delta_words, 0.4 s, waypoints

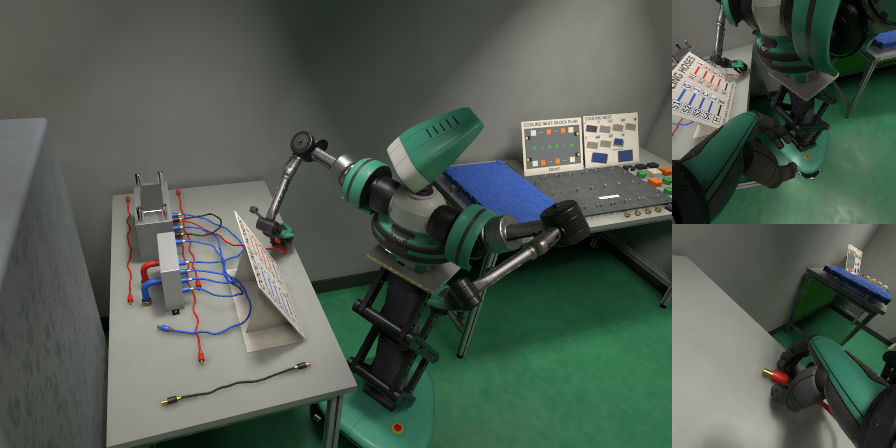R -145 1227 1658, -17 94 28, 71 -8 70, 28, tips 16 26 124, 24 69 125, 6 68 125, -10 40 66, -21 39 59. L 396 951 1001, 38 92 13, 50 -8 -86, 29, tips 15 -25 124, 24 -69 125, 7 -68 125, -10 -40 66, -21 -39 60. Base. Camera 2093, 4 56 83, 100 -8 0

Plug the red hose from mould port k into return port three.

R down 1 away 1 tipaway 0 close 9t499504500i500495500m500494500r500500500l500500500 L right 0 open 1t500500500i500500500m500499500r500500500l500499499 B500500500
